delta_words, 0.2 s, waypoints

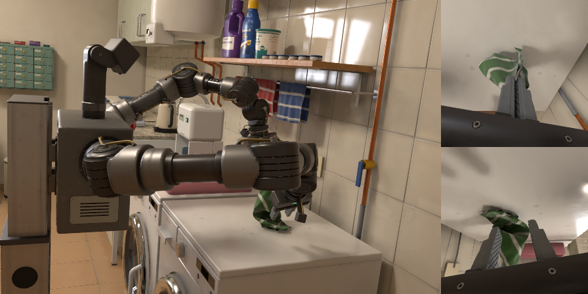R 219 421 1253, -12 75 65, -92 17 -36, 40. L 183 335 1470, 24 97 -10, 91 -19 36, 3. Base. Camera 1375, 2 18 98, 100 -8 0

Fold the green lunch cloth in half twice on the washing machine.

R down 1 tipaway 2 ccw 1 L left 9 up 26 away 5 tipright 1 open 3
